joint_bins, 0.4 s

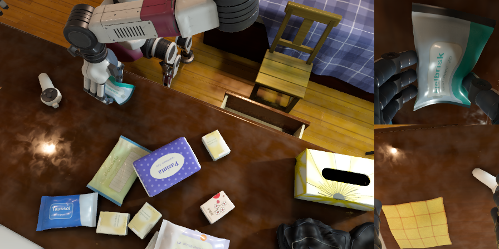R joints 156 35 90 116 -62 -97 -8, 540 -120 913, -3 -6 -100, 0 100 -6, 126, tips 0 -75 145, 23 74 147, 0 74 147, -23 74 147. L joints 150 59 64 132 89 75 -116, 548 237 732, 6 -1 -100, -99 13 -6, 50, tips 0 38 145, 23 -30 146, 0 -30 146, -23 -30 146. Torso joints 4. Camera 824 617 1401, -36 -17 -92, -41 91 -1

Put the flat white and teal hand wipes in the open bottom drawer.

127 128 127 128 127 129 127 255 128 128 128 128 128 128 128 128 128 128 128 128 134 177 152 121 133 160 92 72 128 131 128 128 128 128 128 129 128 128 127 129 129
